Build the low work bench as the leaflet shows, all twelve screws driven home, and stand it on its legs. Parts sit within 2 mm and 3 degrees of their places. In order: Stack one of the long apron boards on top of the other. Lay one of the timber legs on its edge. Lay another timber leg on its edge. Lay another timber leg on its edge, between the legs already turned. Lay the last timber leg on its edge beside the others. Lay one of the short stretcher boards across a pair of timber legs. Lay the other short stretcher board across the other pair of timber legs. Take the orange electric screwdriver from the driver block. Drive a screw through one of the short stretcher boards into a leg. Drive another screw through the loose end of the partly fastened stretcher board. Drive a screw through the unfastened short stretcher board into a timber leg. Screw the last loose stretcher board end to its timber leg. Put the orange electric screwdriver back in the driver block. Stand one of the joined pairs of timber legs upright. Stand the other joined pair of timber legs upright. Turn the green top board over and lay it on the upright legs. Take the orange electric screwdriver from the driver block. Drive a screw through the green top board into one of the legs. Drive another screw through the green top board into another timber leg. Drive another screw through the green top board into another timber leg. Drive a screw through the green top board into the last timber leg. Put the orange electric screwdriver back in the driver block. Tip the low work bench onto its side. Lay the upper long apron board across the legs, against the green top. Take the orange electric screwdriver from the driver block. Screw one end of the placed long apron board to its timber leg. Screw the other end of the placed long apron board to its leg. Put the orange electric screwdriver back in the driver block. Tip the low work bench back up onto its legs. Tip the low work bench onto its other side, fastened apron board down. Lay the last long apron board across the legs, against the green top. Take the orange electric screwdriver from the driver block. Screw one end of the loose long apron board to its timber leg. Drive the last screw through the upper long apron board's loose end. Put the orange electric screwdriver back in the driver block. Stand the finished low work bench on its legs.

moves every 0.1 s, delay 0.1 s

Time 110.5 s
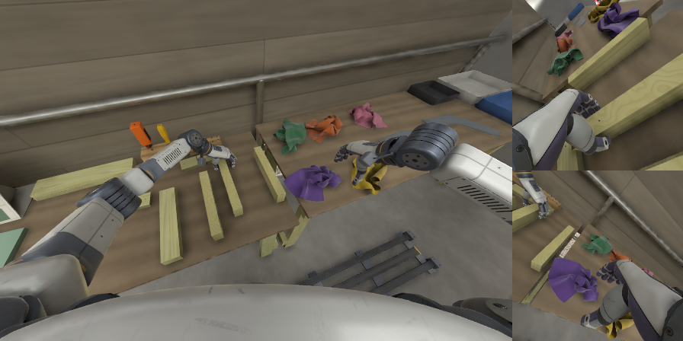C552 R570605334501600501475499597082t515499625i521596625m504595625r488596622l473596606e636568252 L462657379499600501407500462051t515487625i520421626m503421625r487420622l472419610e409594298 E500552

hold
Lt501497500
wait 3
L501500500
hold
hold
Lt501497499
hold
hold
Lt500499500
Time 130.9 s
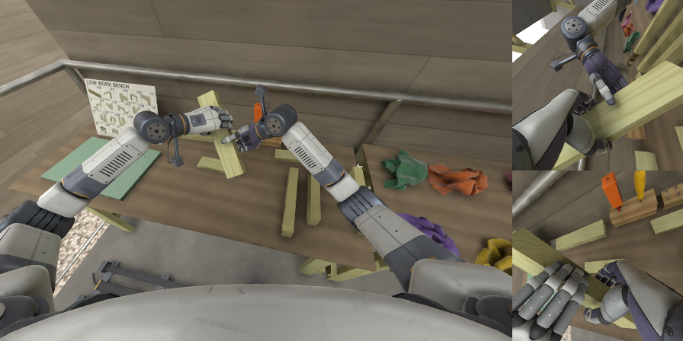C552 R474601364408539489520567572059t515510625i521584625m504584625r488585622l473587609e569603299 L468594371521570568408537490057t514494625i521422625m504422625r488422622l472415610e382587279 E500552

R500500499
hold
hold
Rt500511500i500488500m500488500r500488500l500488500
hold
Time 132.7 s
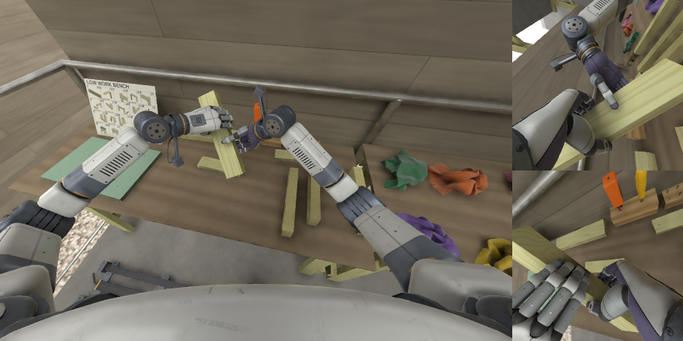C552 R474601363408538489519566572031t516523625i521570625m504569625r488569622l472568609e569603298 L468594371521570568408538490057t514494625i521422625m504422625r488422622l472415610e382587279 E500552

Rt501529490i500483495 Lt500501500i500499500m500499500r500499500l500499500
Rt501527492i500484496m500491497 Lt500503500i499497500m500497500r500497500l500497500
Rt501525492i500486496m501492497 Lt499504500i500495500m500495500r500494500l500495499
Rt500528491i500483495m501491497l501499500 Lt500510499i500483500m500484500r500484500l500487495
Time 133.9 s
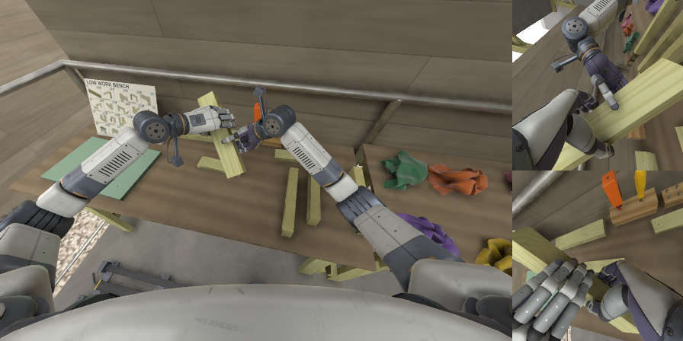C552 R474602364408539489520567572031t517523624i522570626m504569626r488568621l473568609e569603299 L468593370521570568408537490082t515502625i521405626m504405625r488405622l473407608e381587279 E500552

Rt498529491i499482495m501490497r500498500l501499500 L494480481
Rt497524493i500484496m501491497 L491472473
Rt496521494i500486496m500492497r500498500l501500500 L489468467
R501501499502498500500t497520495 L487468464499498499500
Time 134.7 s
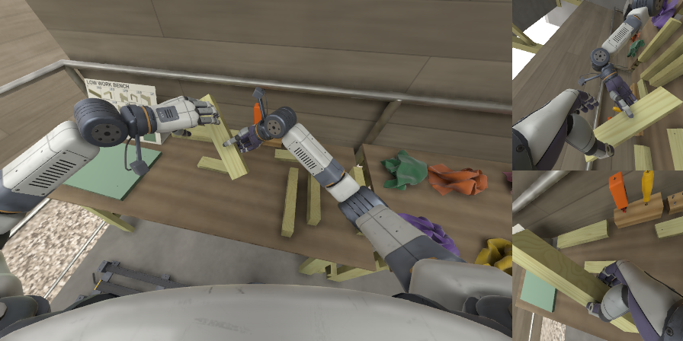C552 R474604363411542484515561577032t515522625i521569626m504569625r488569622l474568609e570603299 L458576349516574565410538480082t515502625i521405626m504405625r488405622l473407608e369575267 E500552

R506513498514481494500t504548477 L479517489484481496500
R506513497515480493500t503545479i501473490m501485494l500498500 L478522490483479496500
R506512497515479493500t502540483i503475492m501486495l500498500 L477523490483479496500
R506512497515479494500t500535486i503477493m501488496r500496499 L476523490484479497500
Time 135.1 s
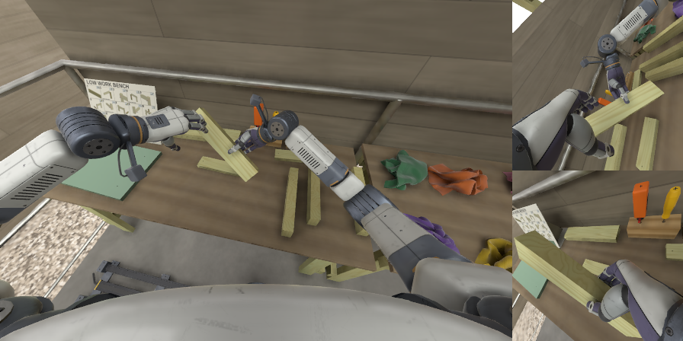C552 R476609362420552472500547588031t515524624i517570625m503569625r488568622l473567609e573601299 L451581344506585553419536453082t515502625i521405626m504405625r488404622l473407608e365572260 E500552

R506513497514480494500t500531489i502480494m501489496 L476522489484479497500
R505513497514480494500t499528491i501482495m501490497r500497499 L476522490483479496500
R505513497515480493500t499525493i501484496m501491498 L476522491483479496500
R505513496515479494500t499523493i500485496m501492497r500498499 L476523492483479497500
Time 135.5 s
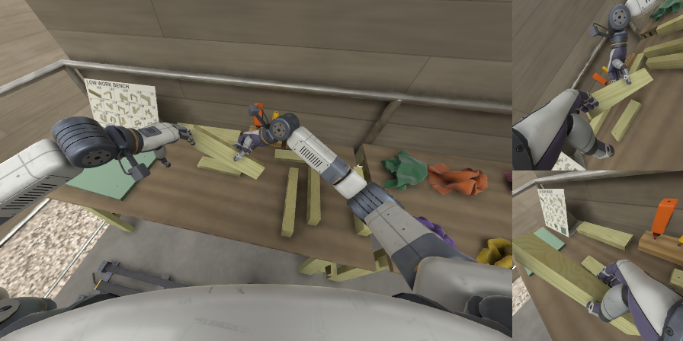C552 R479616360437567462474528592032t515522625i521570626m504569626r488568622l473567609e575600300 L439592339498595530442523422082t515502625i521405626m504405625r488404622l473407608e363569255 E500552

R506513495515479494500t499523494m500492498 L476523491484480497500
R506512494514480494500t500527492i500484496m500492497 L479520492485482497500
R506512495514480493500t502539486i499480493m500489496r500497500 L482517493487484497500
R505512495514480493500t504541484i499478493m501488496 L488513495491488498500
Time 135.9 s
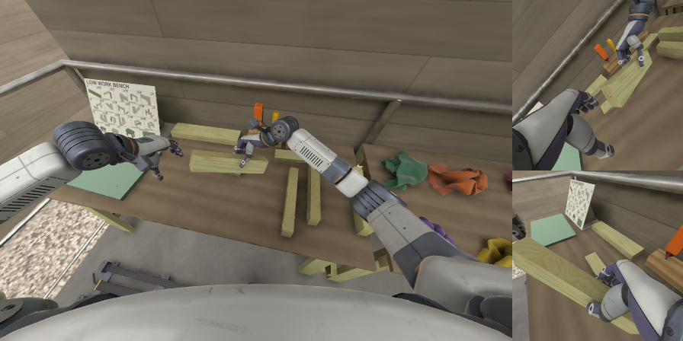C552 R482622358455581462450513586032t514521625i521569626m504568625r488568621l473567609e577598300 L430601335498600508466506406082t515502625i521405626m504405625r488404622l473407608e362568252 E500552

R504513495514480494500t504542483i499478492r500496499l499498500 L492510496494493499500
R504513495515480494500 L496505498497497500500
R505513495515480494500t504540484
R506512495514479493500t503538486i500479493l500497500e503494503
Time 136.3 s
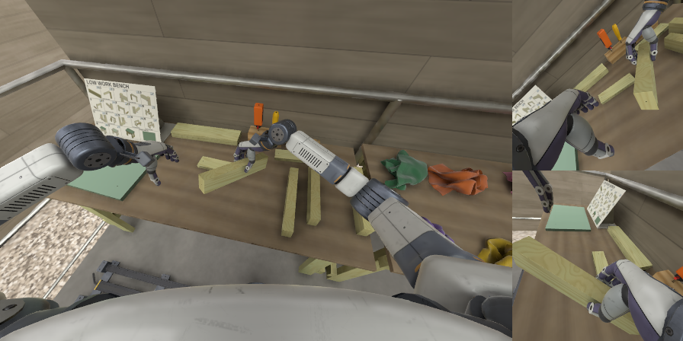C552 R485628356473591470428502570032t514522625i521569626m504568626r488568621l472567609e577597301 L427605334499600500476500403082t515502625i521405626m504405625r488404622l473407608e362568252 E500552

R506512495514479493500t503534488i500481494m500490496r500497499
R505512495514480494500t502531490i500483495m500491497r500498500
R505513494514480494500t501528492i499485496m500492498
R505515494513481494500t501526493m501493498r500499500
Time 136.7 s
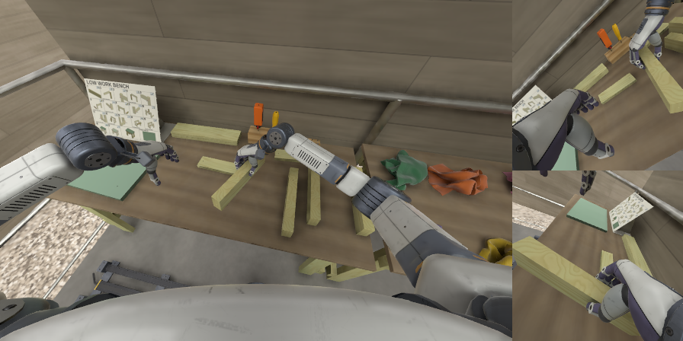C552 R487634354489598483411498546032t515522625i521569626m504568625r487568622l472566610e578596301 L427605334499600500475500403082t515502625i521405626m504405625r488404622l473407608e362568252 E500552

R504517495512482494500t501524493i500486496r500498500
R503520496510486495500t501523494i500487497
R503523496507490497500t501530491i500484495m500492497
R502524497504494498500t502537486i499480493m500490496r500496499l500497499
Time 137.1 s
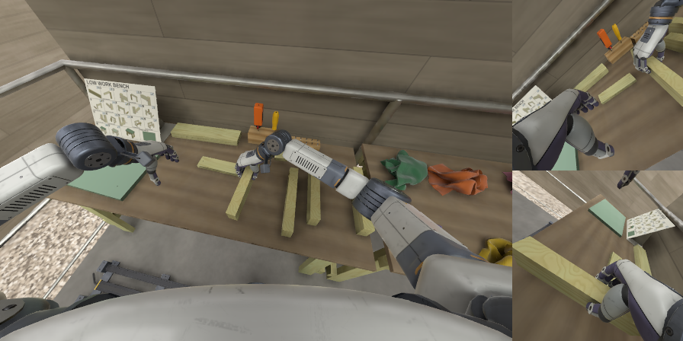C552 R489642352499600499403500524033t515521625i521569626m504568626r487568622l472566610e578597301 L427605334499600500475500403082t515502625i521405626m504405625r488404622l473407608e362568252 E500552

R502523499t503539485i499478493m500489496 L500500499
R500517500t503541484i499478492r500496499
R500512500t503542483i499477492m501488496
R499505500t502541484m501489496l501498500
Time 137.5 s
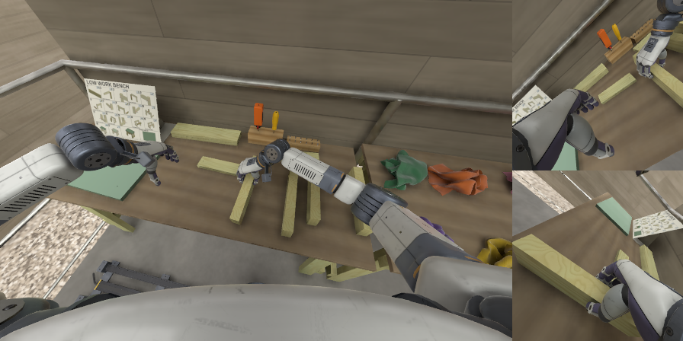C552 R490650352500600501402500521032t516522625i521569626m504568625r487567622l472565609e577600299 L427605334499600500475500403082t515502625i521405626m504405625r488404622l473407608e362568252 E500552

Rt502538486i499479493
Rt501534488i500481494m500490497l501499500
Rt501531490i500483495m500492497r501497499
Rt500528492i500484496
Rt500526493i499485496m501493498r500498500
Rt499525493i499486496
Rt499524494m500494498
R500498500t500531490i500483495m500492497r500497499
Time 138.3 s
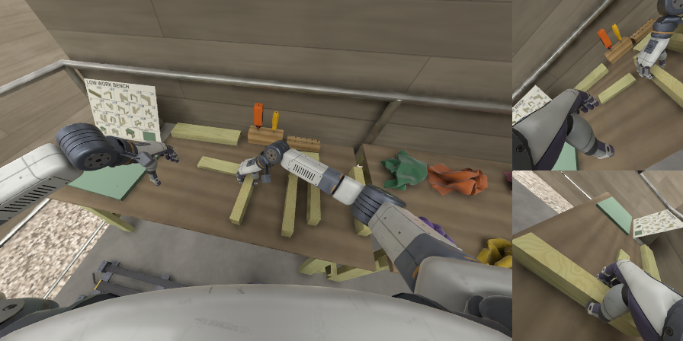C552 R490652352500600501402500521033t515521625i521569626m504568626r487567622l472565609e577600299 L427605334499600500475500403082t515502625i521405626m504405625r488404622l473407608e362568252 E500552

Rt502537487i500480494m500490497r501496499
Rt502540485i500479493m501489496r501495499l501498500
Rt502541484i499478492
hold
R499501500498498501500t502538486i499479493
R498505500495496502500t502536487i499480493m500490496
R497509501493495502500t501533489i499482494m500491497r500496499
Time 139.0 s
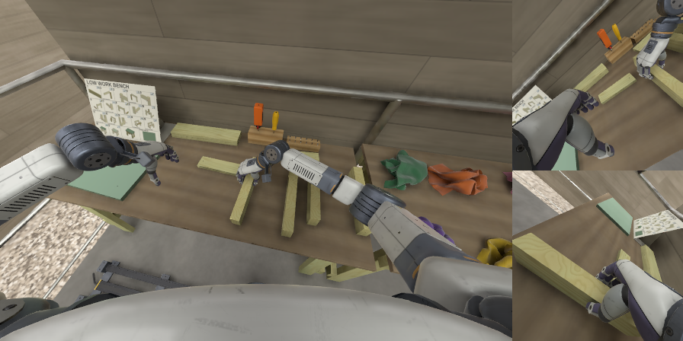C552 R490652352500600500402500520032t515521625i521569626m504568626r488567622l473565610e577600299 L427605334499600500475500403082t515502625i521405626m504405625r488404622l473407608e362568252 E500552

R498512501493495502500t500530491i499484495m500492497
R498510501495496501500t500528492m500493498r500497499
R499506500t500527492i500485496
R499502500500499500500t500526493
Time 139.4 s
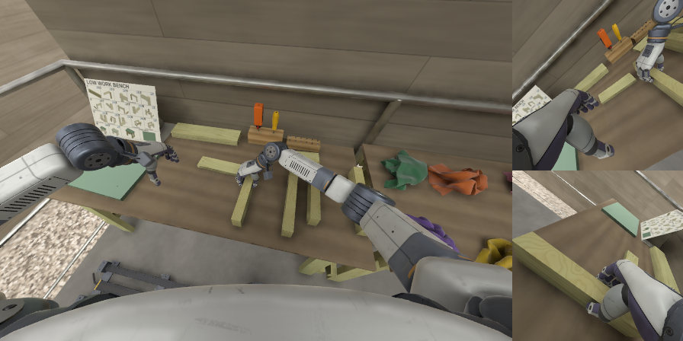C552 R489657352498600490401499513032t515521625i520569626m504568626r487566622l472565610e571601300 L427605333499600500475500403082t515502625i521405626m504405625r488404622l473407608e362568251 E500552

Rt500530491i500484496
Rt501535488i500481494m501491497r501496499
Rt501537487i500480494
Rm500490496
Rt501538486 L500500500
Rt501537487
Rt501536488
Rm501491497
Rt500527492i499485496m501493498r500497499
Rt500509498i500495499m500498499r500499500l500499500
Rt500499500i500501500m499501500r500501500l500501500
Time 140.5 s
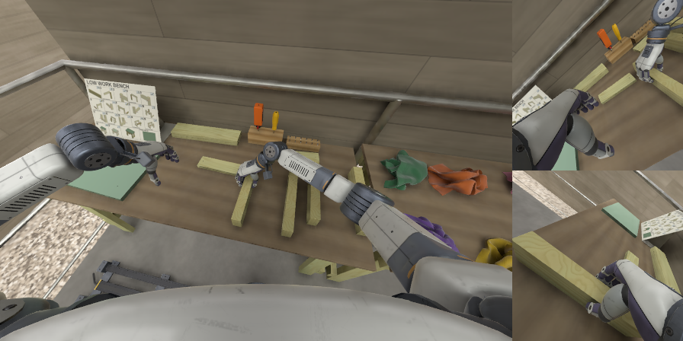C552 R489657353498600491401499513032t516521625i522569626m504568626r488566622l473565610e571601300 L427605334499600500475500403082t515502625i521405626m504405625r488404622l473407608e362568252 E500552

Rt500497500i500503500m499503500r500503500l500504500
Rt500496500i500505500m500505500r500505500l500505500
Rt500492499i500511499m501511499r500513499l500514500
Rt499495500i500508500m501509500r500511499l500514500
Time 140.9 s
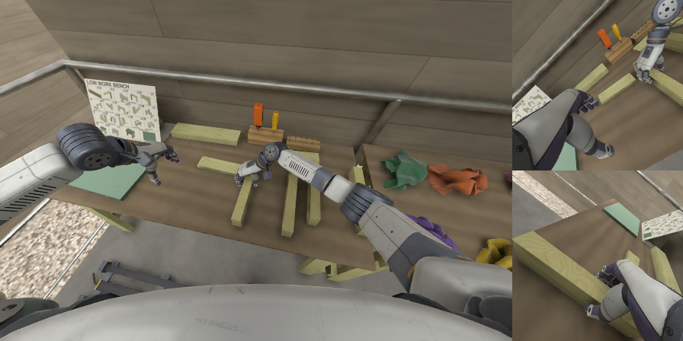C552 R489657352498600491401499513041t516517625i522574626m503572626r488571622l473569610e571601300 L427605334499600500475500403082t515502625i521405626m504405625r488404622l473407608e362568252 E500552

Rt499498500i499504500m500505500r500507500
Rt500501500m500501500r500501500l500503499
hold
Rt500501500i500499500
hold
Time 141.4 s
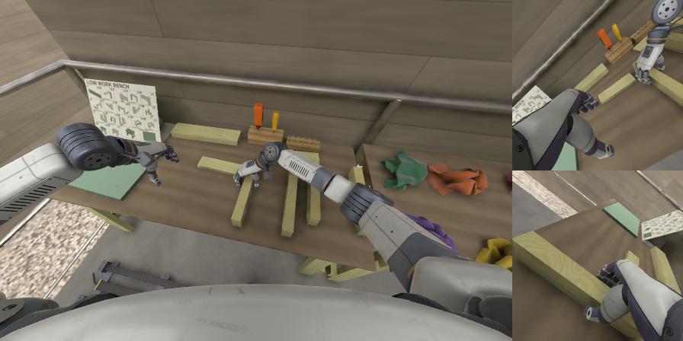C552 R489657352498600491401499513050t515514624i521579626m504579625r488580622l473581609e571601300 L427605334499600500475500403082t515502625i521405626m504405625r488404622l473407608e362568252 E500552

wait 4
R500501500
hold
hold
hold
R501501498502502499500
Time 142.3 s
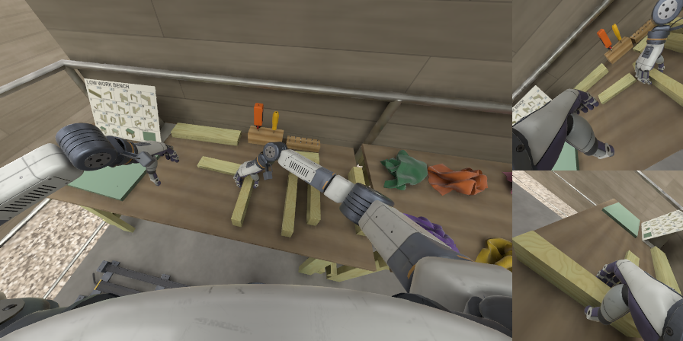C552 R489657352498600491401499513050t515514624i521579626m504579625r488580622l473581609e571601300 L427605334499600500475500403082t515502625i521405626m504405625r488404622l473407608e362568252 E500552

R501501495505505499500
R501500487507507498500e520503492
R498499478507507498500
R495499470505505499500
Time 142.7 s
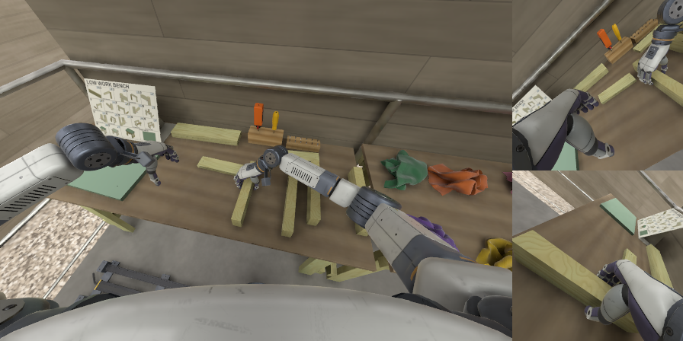C552 R489657349500600498402500520050t515514624i521579626m504579625r488580622l473581609e575602298 L427605334499600500475500403082t515502625i521405626m504405625r488404622l473407608e362568252 E500552

R492500464
R491501460
R490500459
R491501460
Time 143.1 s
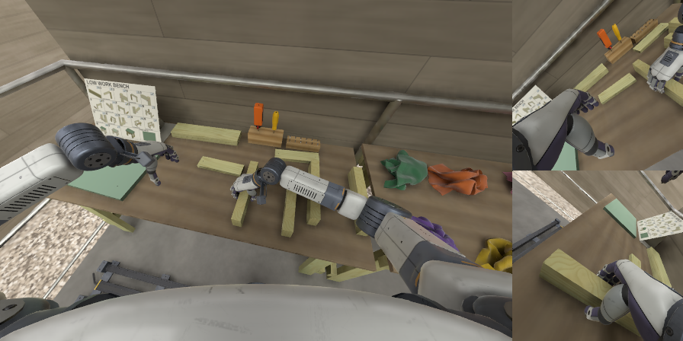C552 R486657335500600501403500523050t515514624i521579626m504579625r488580622l473581609e581605293 L427605334499600500475500403082t515502625i521405626m504405625r488404622l473407608e362568252 E500552

R491501463
R493501469
R495499478
R498499489
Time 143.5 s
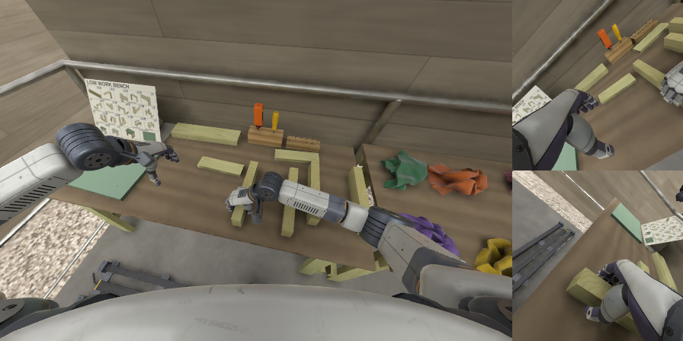C552 R483657321500600501403500523050t515514624i521579626m504579625r488580622l473581609e583609288 L427605334499600500475500403082t515502625i521405626m504405625r488404622l473407608e362568252 E500552

hold
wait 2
R501500499
R503499499
R505500499
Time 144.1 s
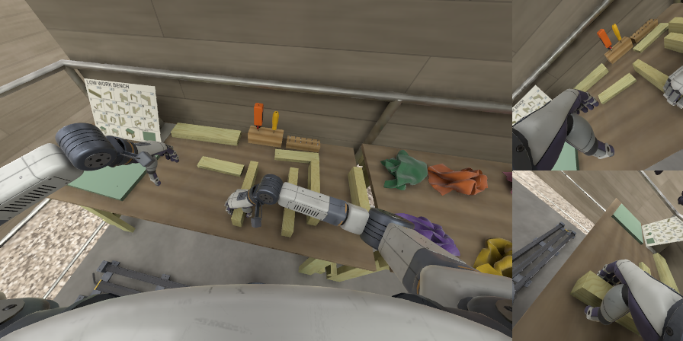C552 R483657319500600501403500523050t515514624i521579626m504579625r488580622l473581609e583610287 L427605334499600500475500403082t515502625i521405626m504405625r488404622l473407608e362568252 E500552

R505500499
hold
Rm500499500
hold
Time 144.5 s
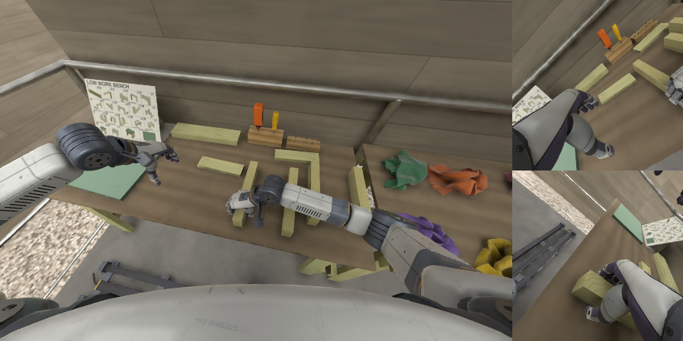C552 R484657318500600501403500523050t515514624i521579626m504580625r488580622l473581609e585610286 L427605334499600500475500403082t515502625i521405626m504405625r488404622l473407608e362568252 E500552

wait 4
R498500500
R495501501
R493501501
R493500501
R496500500
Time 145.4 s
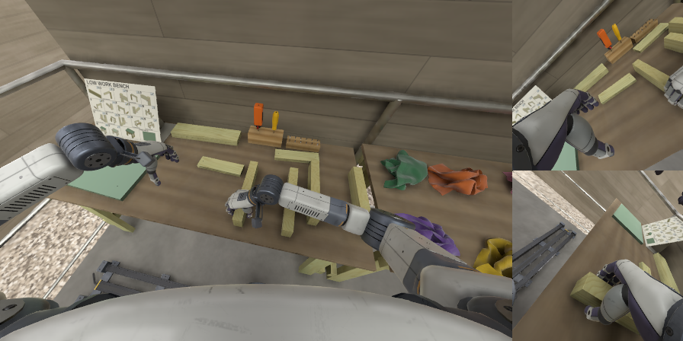C552 R483657319500600501403500523050t515514624i521579626m504579625r488580622l473581609e583610287 L427605334499600500475500403082t515502625i521405626m504405625r488404622l473407608e362568252 E500552

R498500500
hold
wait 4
R499500500
hold
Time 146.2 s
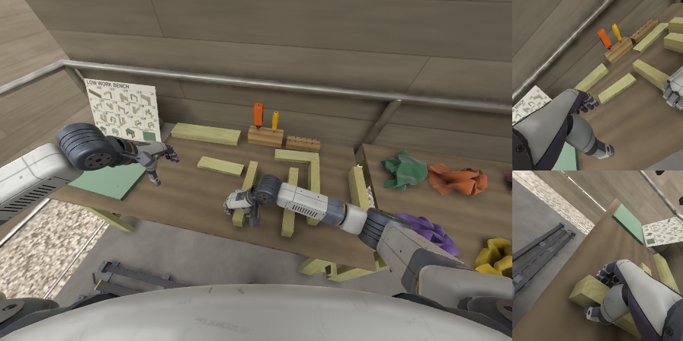C552 R481657319500600501403500523050t515514624i521579626m504579625r488580622l473581609e582610287 L427605334499600500475500403082t515502625i521405626m504405625r488404622l473407608e362568252 E500552

R499500500
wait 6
R499500501
R498500502
hold
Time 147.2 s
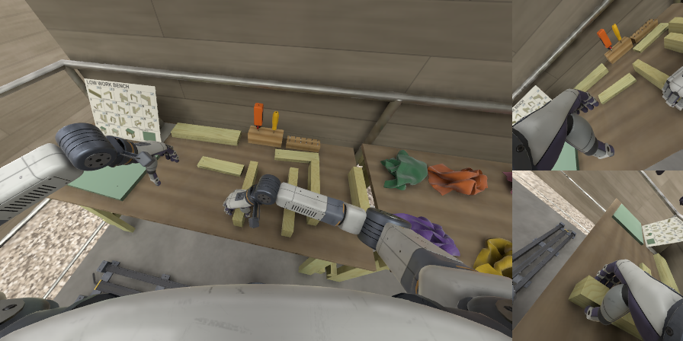C552 R481657319500600501403500523050t515514624i521579626m504579625r488580622l473581609e582610287 L427605334499600500475500403082t515502625i521405626m504405625r488404622l473407608e362568252 E500552

Rt500501500
R500500501
hold
Rt499502500
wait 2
R500496500t500498500i500503500m500503500r500503500l500503500
R501492499
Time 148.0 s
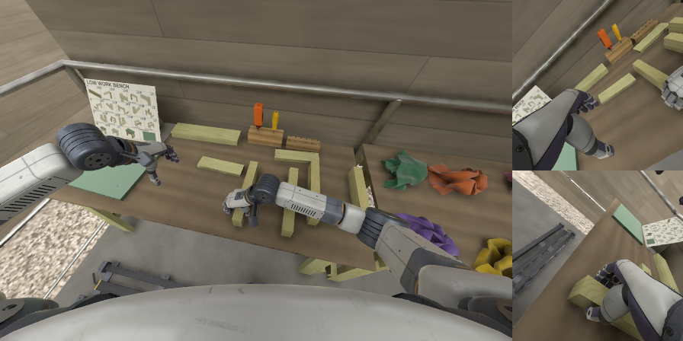C552 R480657320500600501403500523050t515514625i521579626m504579625r488580622l473581609e581610287 L427605334499600500475500403082t515502625i521405626m504405625r488404622l473407608e362568252 E500552

R501485500
R501478500
R499470501t500499500
R498465501
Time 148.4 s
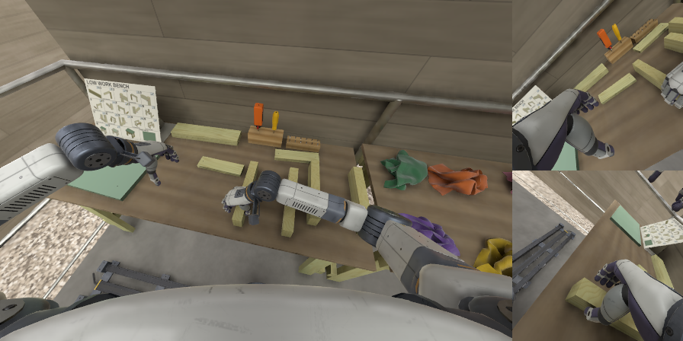C552 R481652319500600501403500523054t515512625i521582626m504582625r488582622l473584609e582609289 L427605334499600500475500403082t515502625i521405626m504405625r488404622l473407608e362568252 E500552

R498465501
R499468500
R500476499
R500484499
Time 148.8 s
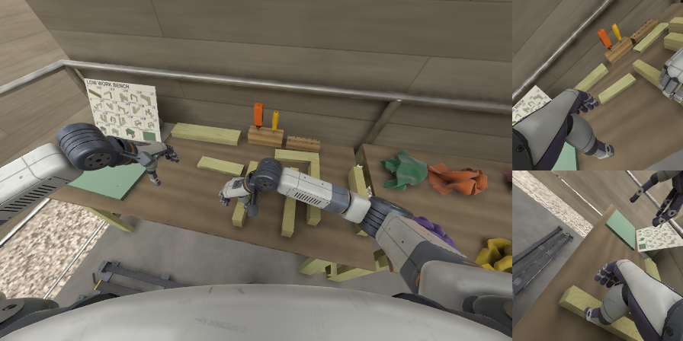C552 R480638320500600501403499523055t515512625i521582626m504582625r488582622l473584609e582605293 L427605334499600500475500403082t515502625i521405626m504405625r488404622l473407608e362568252 E500552

R500492500
hold
hold
hold
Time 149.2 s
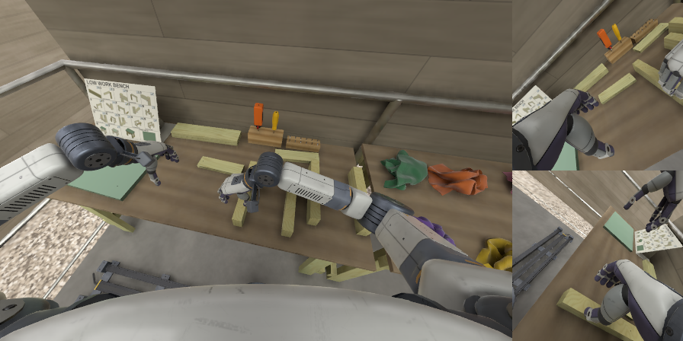C552 R480633320500600501403500523055t515512625i521582626m504582625r488582622l473584609e581603295 L427605334499600500475500403082t515502625i521405626m504405625r488404622l473407608e362568252 E500552

R502497502498502501500t500488500i500512500m500512500r500512500l500510498 L502504505t500497500i500501500m500501500r500501500l500498499
R504493504496504503500t500485500i500515500m500516500r500515500l500513497 L504508511t501487501i500507501m500504500
R508487508493507505500 L508514519t500494501i500503500m500502500
R512483511491510508500m500505500 L512519526t500503500i501499500m500499500e515524524
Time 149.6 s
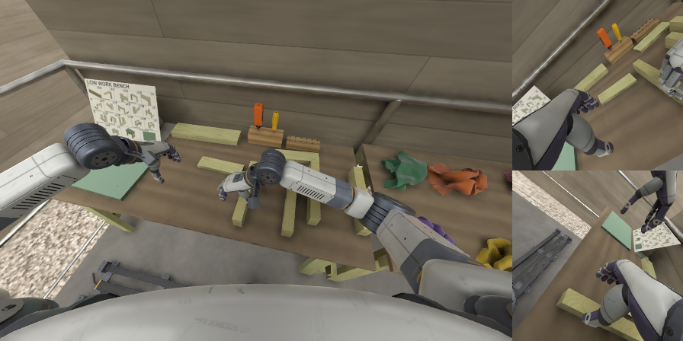C552 R481632321497600497404498526080t515500625i521595626m504595625r487595622l472596607e582603294 L428607337499600500475500403072t515495625i520409626m504407625r488405622l473408608e363570254 E500552

R516478516488513510500l500501499 L516524533t500507499m500498500
R518476518486515512500 L518528537m500499500
R519474519486516512500 L517530540
R520474517486516512500l500499501e520496492 L515531543
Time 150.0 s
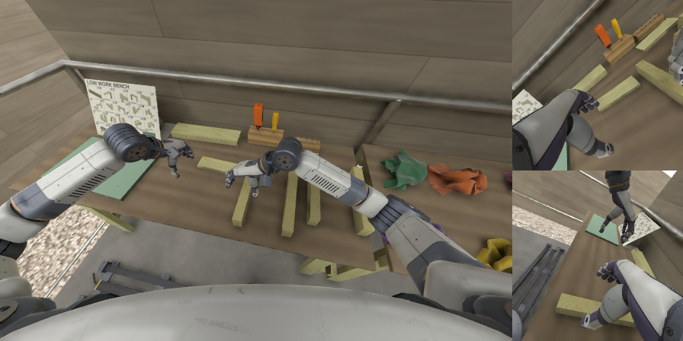C552 R487622326481597482411490545085t515497625i521597626m504597625r487597622l473597605e588602292 L435617350499600499475499403079t515500625i521406626m504406625r488405622l473408608e370582265 E500552

R520474517485516513500 L514530543
R520475517485516513500l500499501 L515529542
R520476517485516512500l500501500 L515529542
R520476517485517512500 L515530543
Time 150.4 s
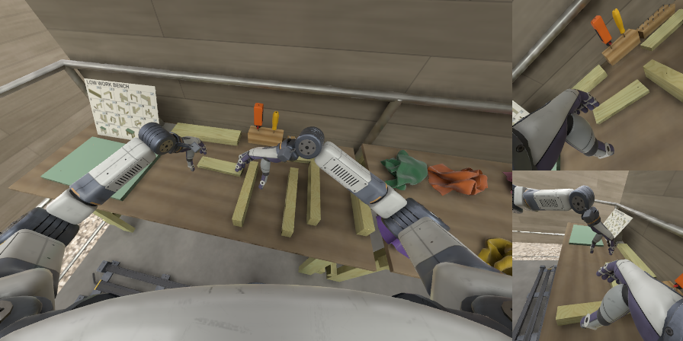C552 R494611333459586470426488566085t515497625i521597626m504597625r487597622l473597606e595601288 L440629367499600499475499403079t515500624i521406626m504406625r488405622l473408608e382591277 E500552

R521476517486516512500 L514532541
R521475518486516513500 L513533538501500500500
R520475518485516513500 L512532531
R518475516485516513500 L510529524501500500500
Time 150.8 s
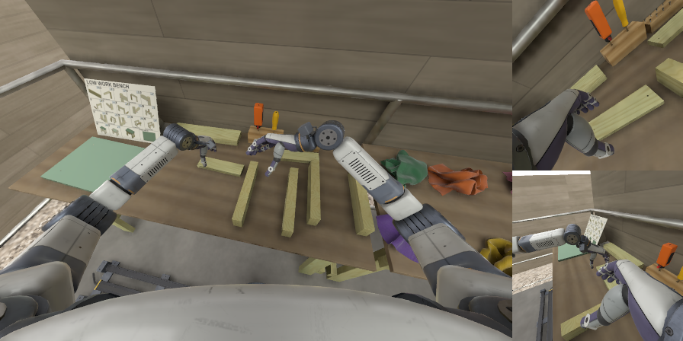C552 R502600340438571466445492583085t515496625i521597626m504597625r487597622l473596606e601601284 L446642383499600499475499403079t515500624i521406626m504406625r488405622l473408608e396596287 E500552

R518476516486516512500 L505524513
R520475516486517512500 L501516506
R520474516485516513500 L500508501
R520474514485516513500
